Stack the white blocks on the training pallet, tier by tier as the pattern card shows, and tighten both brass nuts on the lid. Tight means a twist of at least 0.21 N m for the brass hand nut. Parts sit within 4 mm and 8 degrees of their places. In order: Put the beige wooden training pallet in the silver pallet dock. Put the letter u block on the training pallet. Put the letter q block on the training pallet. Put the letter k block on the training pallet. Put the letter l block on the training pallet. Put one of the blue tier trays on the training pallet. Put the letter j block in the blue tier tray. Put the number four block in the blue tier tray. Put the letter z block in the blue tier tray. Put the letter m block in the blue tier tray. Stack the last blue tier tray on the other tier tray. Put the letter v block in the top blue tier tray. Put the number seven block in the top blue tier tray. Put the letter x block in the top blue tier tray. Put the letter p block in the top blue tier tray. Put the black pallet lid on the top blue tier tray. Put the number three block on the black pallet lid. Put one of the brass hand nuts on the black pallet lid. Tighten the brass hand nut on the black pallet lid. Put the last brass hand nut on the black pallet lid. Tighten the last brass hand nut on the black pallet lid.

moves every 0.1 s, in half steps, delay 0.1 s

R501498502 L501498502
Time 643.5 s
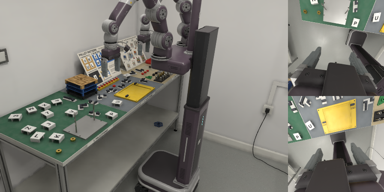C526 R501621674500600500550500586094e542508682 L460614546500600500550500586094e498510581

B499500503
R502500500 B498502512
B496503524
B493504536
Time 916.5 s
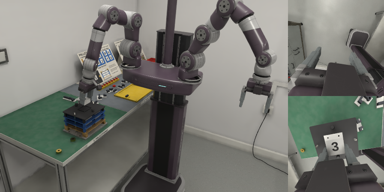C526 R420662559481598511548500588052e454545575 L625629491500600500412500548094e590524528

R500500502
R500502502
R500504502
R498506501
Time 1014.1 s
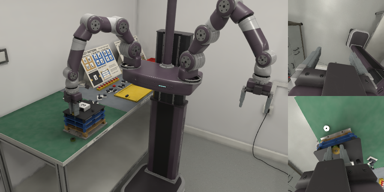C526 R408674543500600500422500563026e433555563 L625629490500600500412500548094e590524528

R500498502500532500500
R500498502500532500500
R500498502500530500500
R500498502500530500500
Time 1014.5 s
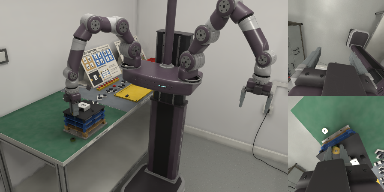C526 R408674543500600500439500579026e433555563 L625629490500600500412500548094e590524528

R500498502502530500500
R500498502502530500500
R500498502500532500500
R500498502500532500500
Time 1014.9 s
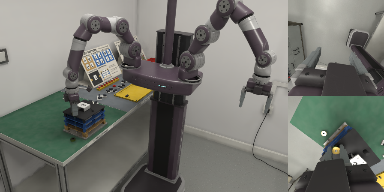C526 R408674543500600500461500592026e434555563 L625629490500600500412500548094e590524528

R500498502500530500500
R500498502500530500500
R500498502500526500500
R500498502500514500500
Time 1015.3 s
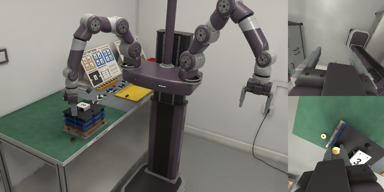C526 R408674543500600500480500598026e434555563 L625629490500600500412500548094e590524528

hold
hold
R500498502500512500500
R500498502500540500500
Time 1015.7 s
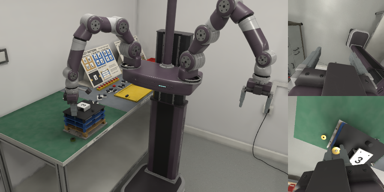C526 R408674543500600500486500599026e433555563 L625629490500600500412500548094e590524528

R500498502500564500500
R500500502500574500500
R500500502500574500500
R500498502500574500500
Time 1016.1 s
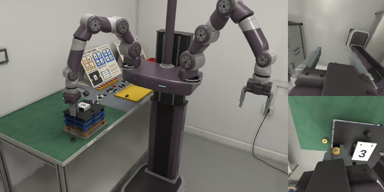C526 R408674543500600500527500596026e433555563 L625629490500600500412500548094e590524528

R501498502500574500500
R501498502502576500500
R501498502502576500500
R501500502500568500500
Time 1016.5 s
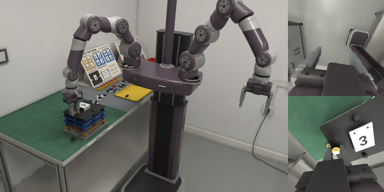C526 R408674543500600501573499568026e434555563 L625629490500600500412500548094e590524528

R500500502500550500504
R500500502500534500500
R501498502500526500500
R501498502500524500500
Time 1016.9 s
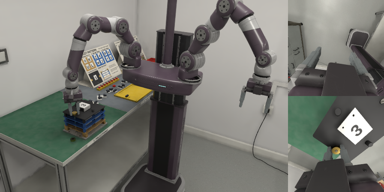C526 R408674543501600501594499535028e433555563 L625629490500600500412500548094e590524528

R501498502500524500500
R500498502500524500500
R501500502500526500500
R501500502500526500500
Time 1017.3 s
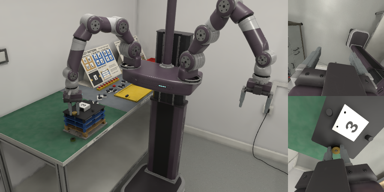C526 R409674543501600501598499518027e433555563 L625629490500600500412500548094e590524528

R501498502500532500500
R501498504500550498504
R501500504500566498500
R501500502500562500500
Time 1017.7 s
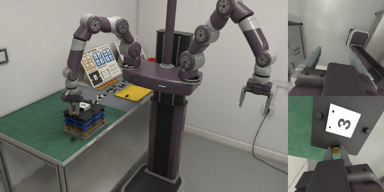C526 R408674543501600501600499490027e433555563 L625629490500600500412500548094e590524528

R500498502500536500504
hold
hold
hold
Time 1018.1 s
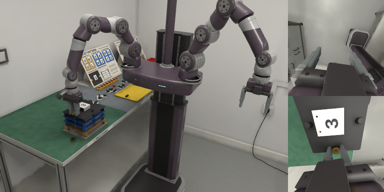C526 R409674543501600501592499462028e433555563 L625629490500600500412500548094e590524528

hold
R500498502500500500514
R500498502500500500513
hold
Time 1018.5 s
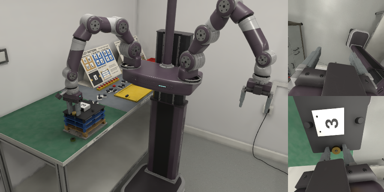C526 R408674543501600501592499462041e433555563 L625629490500600500412500548094e590524528

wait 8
R501500502500490500500
R501500502500466500500
R501498502498446500500
R500498502498440500500
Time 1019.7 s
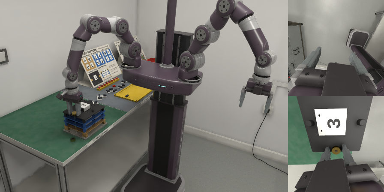C526 R409674543501600501596499472040e433555563 L625629490500600500412500548094e590524528

R500498502500438500500
R500500502500438500500
R500500502498438500500
R500498502498438500500
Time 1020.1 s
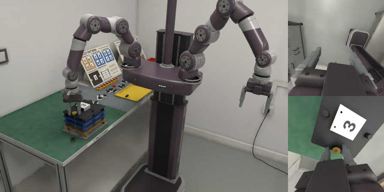C526 R409674543501600501597499524040e433555563 L625629490500600500412500548094e590524528

R500498502500438500500
R500498502500438500500
R501500502500440500500
R501500502500440500500
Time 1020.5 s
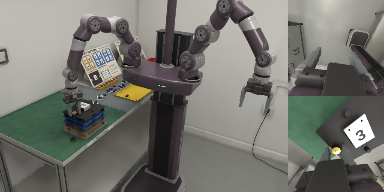C526 R408674543501600501579499561040e433555563 L625629490500600500412500548094e590524528

R500498502498438500500
R499498504498438500500
R499498504500438500500
R500500502500438500500
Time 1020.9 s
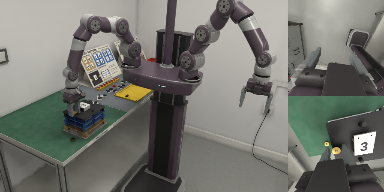C526 R408674543500600500544499590040e433555563 L625629490500600500412500548094e590524528

R500500502500438500500
R500498502500438500500
R501498502500438500500
R501498502500440500500
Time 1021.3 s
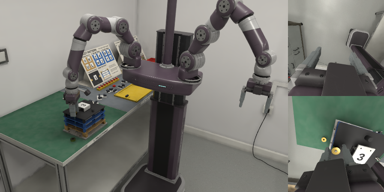C526 R408674543500600501499499600040e433555563 L625629490500600500412500548094e590524528

R500500502498440500500
R500500500498438500500
R500498500500438500500
R500498502500438500500
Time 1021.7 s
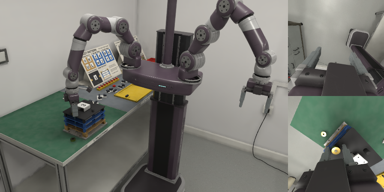C526 R408674543500600500454500589040e433555563 L625629490500600500412500548094e590524528

R500498502500438500500
R501500502500438500500
R501500502500438500500
R500498502500448500500
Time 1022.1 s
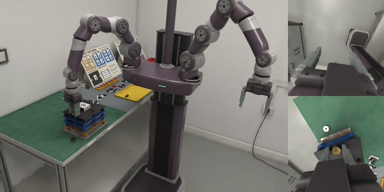C526 R408674543500600500416500554040e433555563 L625629490500600500412500548094e590524528

R500498502500472500500
hold
hold
hold
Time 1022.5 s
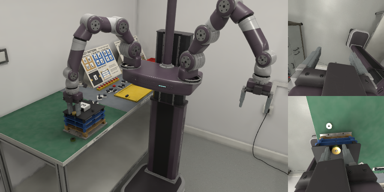C526 R408674543500600500407500538040e433555563 L625629490500600500412500548094e590524528

hold
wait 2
R498498501498500500493
hold
R500500502500500500493
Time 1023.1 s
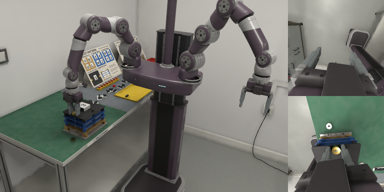C526 R408674543500600500407500538033e433555563 L625629490500600500412500548094e590524528

hold
R500500502500500500493
hold
hold
hold
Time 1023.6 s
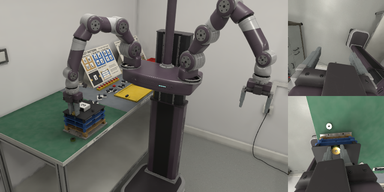C526 R408674543500600500407500538027e433555563 L625629490500600500412500548094e590524528

hold
hold
hold
hold
hold
hold
hold
R500498502
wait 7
R500498502500512500500
R500498502500544500500
R500498502500570500500
R499500504500578500504
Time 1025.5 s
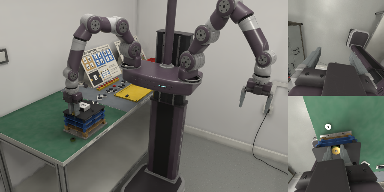C526 R408674543500600500418500557027e433555563 L625629490500600500412500548094e590524528

R499500504500580500504
R500500502500580500504
R500498502500580500504
R501498502502580500500
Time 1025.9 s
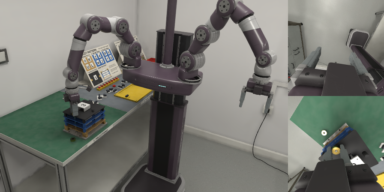C526 R408674543500600500463500593028e433555563 L625629490500600500412500548094e590524528

R501498502502582500500
R501498502500580500500
R501500502500580500504
R501500504500582500504
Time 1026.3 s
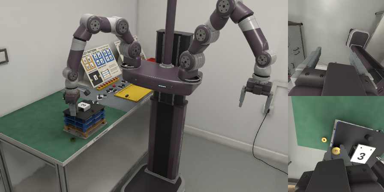C526 R408674543500600501515499599027e433555563 L625629490500600500412500548094e590524528

R499498504502572500500
R499498504502552500504
R501500502500534500500
R501500502500526500504
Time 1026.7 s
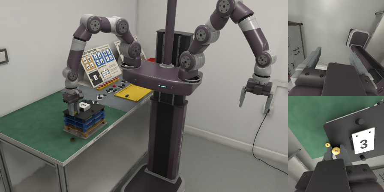C526 R408674543501600501561499579027e433555563 L625629490500600500412500548094e590524528

R501498502500526500500
R501498502500526500504
R500498502500526500500
R499498504500528500500
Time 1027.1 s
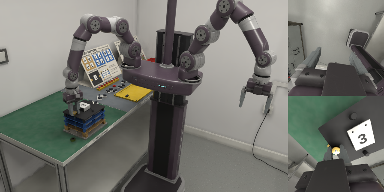C526 R408674543500600501575499566026e433555563 L625629490500600500412500548094e590524528

R499498504500528500500
R501498502500528500500
R501500502500528498504
R501500502500528498500
